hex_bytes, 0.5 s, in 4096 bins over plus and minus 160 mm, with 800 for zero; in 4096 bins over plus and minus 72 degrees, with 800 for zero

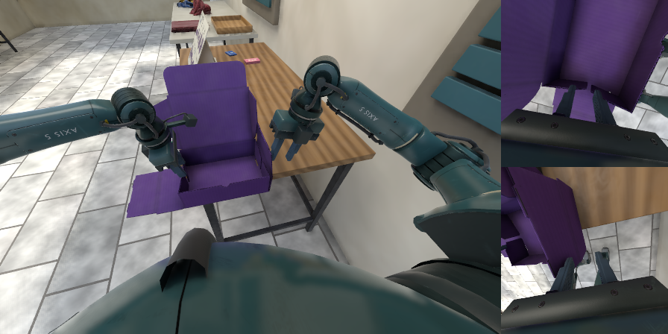R 83 349 347, -25 97 -5, 94 26 22, 40. L -199 393 345, 11 98 15, 28 12 -95, 33. Base. Head -14 49. Camera 1253, 0 75 66, 100 0 0

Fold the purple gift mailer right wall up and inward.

8328058E08E27F88005B4800800800800800800B14800800800800800
